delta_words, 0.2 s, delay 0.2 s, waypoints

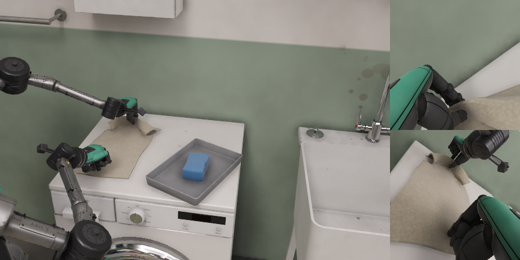R -303 772 1098, 16 94 31, 42 -35 84, 0, tips 21 44 80, 17 48 125, 6 44 74, -10 40 66, -23 39 60. L -224 742 1411, 8 89 44, -17 45 -88, 2, tips 16 -27 124, 23 -45 124, 6 -44 123, -10 -43 56, -22 -42 51. Camera 788, 1 49 87, 100 -3 0

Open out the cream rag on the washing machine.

R right 2 down 2 near 4 tipaway 0t501501501i501494497m500500500r500500500l500500501 L away 2 tipaway 0 close 2t503463484i493516492m497514491r500500500l501501501
